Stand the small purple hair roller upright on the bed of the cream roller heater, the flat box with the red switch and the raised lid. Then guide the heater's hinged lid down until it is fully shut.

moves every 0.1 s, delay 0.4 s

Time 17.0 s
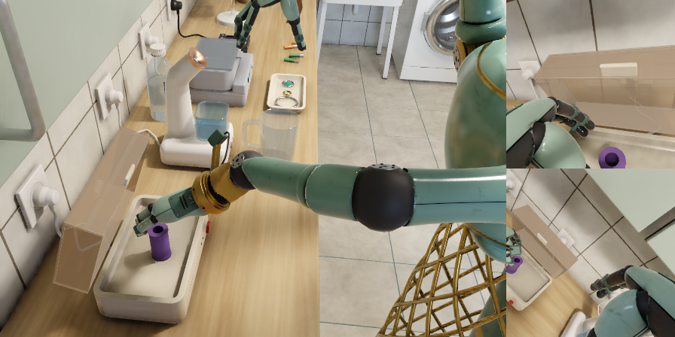C538 R510579432500600500400500510080t513490603i518589604m503590605e587534449 L467638390469582548584500554060t513497604i517425606m504424606e540585346

L506495499497502502500t500488500i500511500m500512500
L508493500496503503500i500511500
L510490500494504503500t500498500i500505500
L510487501493505503500t500501500
L510485501492505504500t500496499i500504499m500503499
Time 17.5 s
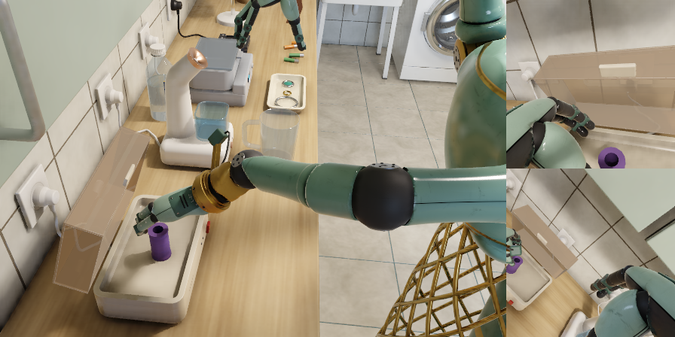C538 R510579432500600500400500510080t513490603i518589604m503590605e587534449 L467637390469583547585502553051t513492605i517429606m504429606e540584345

L510484501491505505500t500498500i500501500m500501500
L508483502491506505500t500497500i500503500m500501500
L506481503490507505500t500501500i500499500m500499500
L504480504489507506500
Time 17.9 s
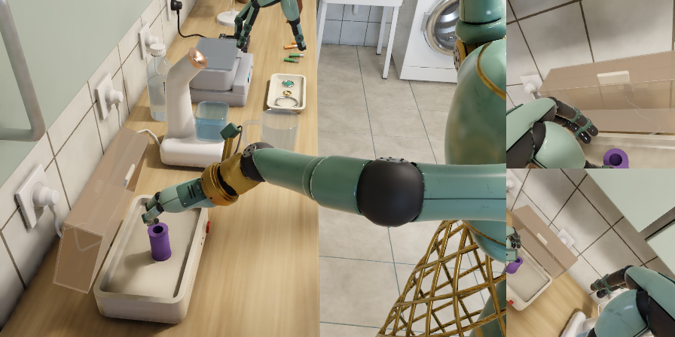C538 R510579432500600500400500510080t513490603i518589604m503590605e587534449 L470632390467585541588511546038t513487605i517436606m504436606e541579343

L503480505489507506500t500501500
L501481505489507506500
L498482505489507506500
L496483505490507506500e500497507
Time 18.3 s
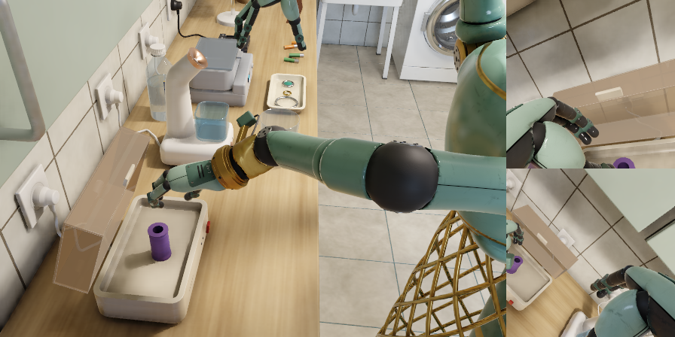C538 R510579432500600500400500510080t513490603i518589604m503590605e586534449 L473624391464588532590525535034t513484604i517438605m504437605e542573343

L495485505490507506500e500499506
L494488505490507506500
L493490504491506506500
L491492504492505505500
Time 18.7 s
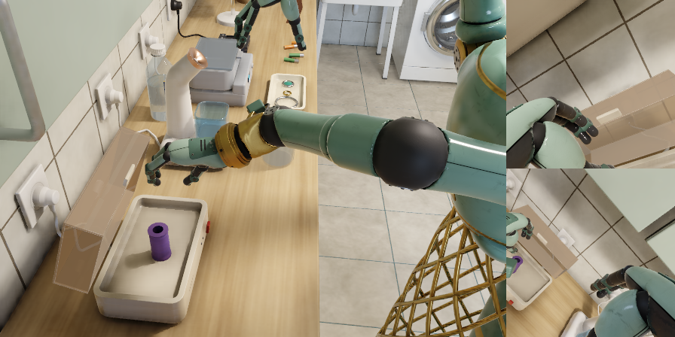C538 R510579432500600500400500510080t513490603i518589604m503590605e586534449 L472616393459589520590538520036t513485604i517437605m504437605e543568345

L491495504492505505500
L491498504493505504500
L492499503495504503500
L493500502496502503500
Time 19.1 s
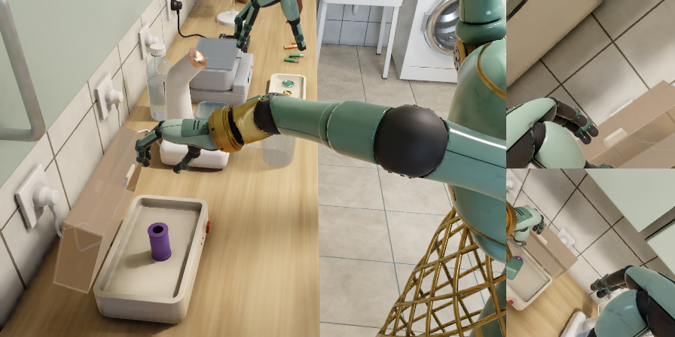C538 R510579432500600500400500510080t513490603i518589604m503590605e586534449 L468611394453587512588547505036t513485604i517437605m504437605e543567349

L494501501497502502500
L497502501
L499501501499500501500
hold
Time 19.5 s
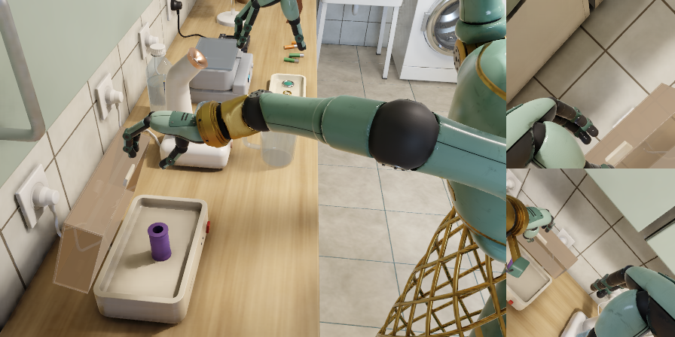C538 R510579432500600500400500510080t513490603i518589604m503590605e587534449 L463610396449586507585552494036t513485604i517437605m504437605e543569352

hold
hold
L502502499
L501504500
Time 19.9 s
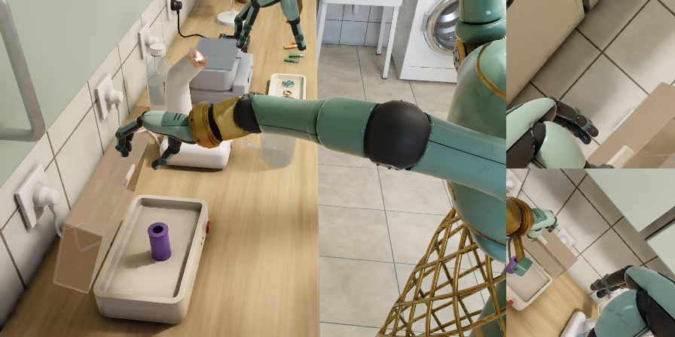C538 R510579432500600500400500510080t513490603i518589604m503590605e587534449 L460610396447585505585553492036t513485604i517437605m504437605e542570354

L499506500500500499500
L497507500500500498500
L496508500500500498500
L496509500500500498500
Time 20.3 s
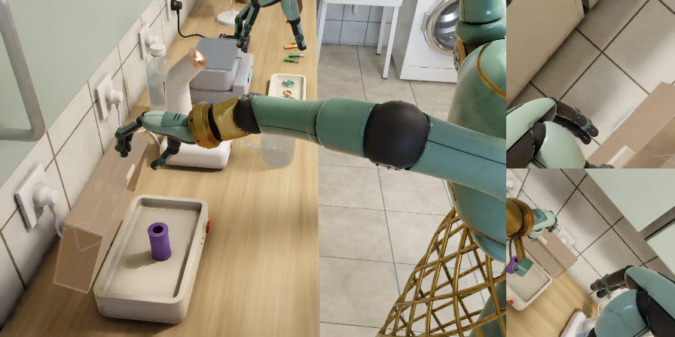C538 R510579432500600500400500510080t513490603i518589604m503590605e587534449 L460611397447585505585553492036t513485604i517437605m504437605e542571354

L496509500500500498500
L497510500500500498500
L498509500
L499507499500500499500
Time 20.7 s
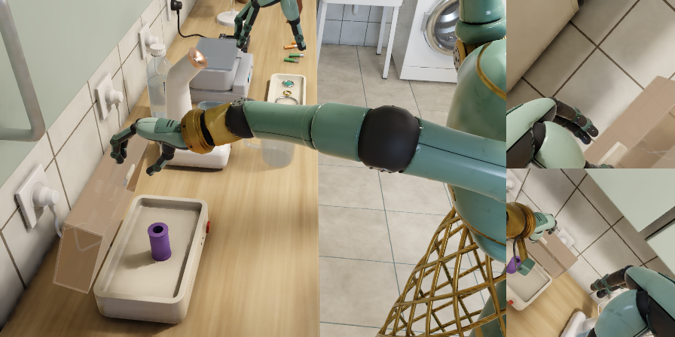C538 R510579432500600500400500510080t513490603i518589604m503590605e587534449 L457615397450587505586550492036t513485604i517437605m504437605e541574357

L501505499
L502503499500500499500
hold
hold
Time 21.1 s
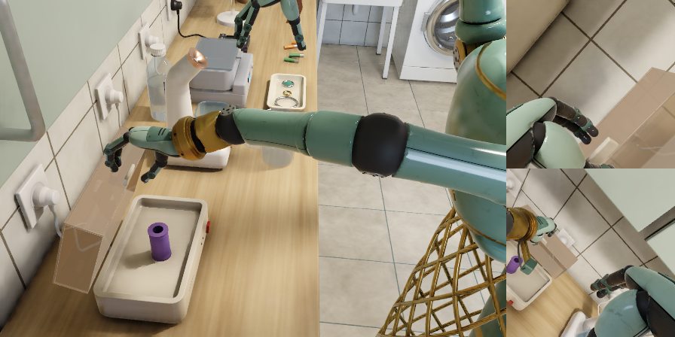C538 R510579432500600500400500510080t513490603i518589604m503590605e587534449 L455619397453588505588547492036t513485604i517437605m504437605e540578360

hold
hold
hold
L505501498
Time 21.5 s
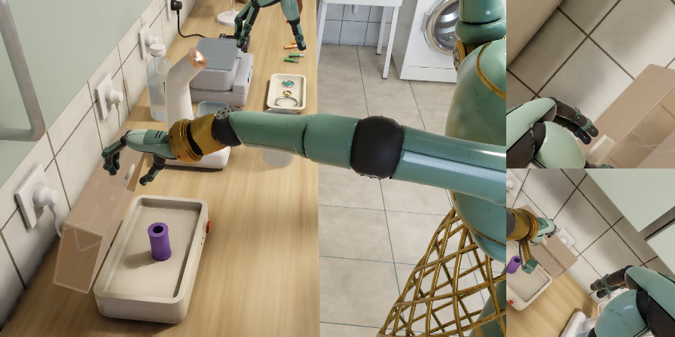C538 R510579432500600500400500510080t513490603i518589604m503590605e587534449 L454620397454588505588547492036t513485604i517437605m504437605e540579361

hold
L505500498
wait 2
Lt500496500i500504500m500504500
Lt500495500m500505500
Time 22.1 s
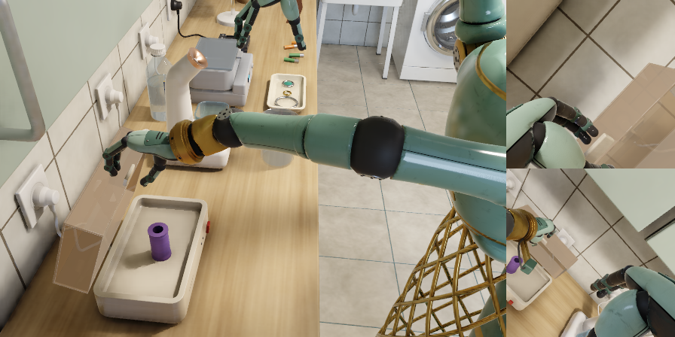C538 R510579432500600500400500510080t513490603i518589604m503590605e587534449 L455620397454588505588547492036t513485604i517437605m504437605e540579360

Lt500495500i500504500
Lt500495500i500504500m500505500
Lt500496500i500504500m500505500
Lt500496500i500504500m500505500
Lt500496500i500505500m500505500
